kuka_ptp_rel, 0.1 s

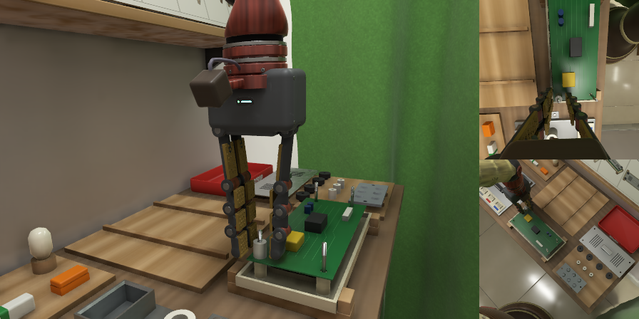R joints 9 26 34 82 0 39 119, 625 -95 887, -1 0 -100, -79 61 1, 27. Torso joints 255. Camera 705 248 1056, -16 -96 -22, -98 18 -3

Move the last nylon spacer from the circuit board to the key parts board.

PTP_REL {A1 0.00, A2 0.04, A3 -0.01, A4 -0.03, A5 -0.01, A6 0.05, A7 0.26}
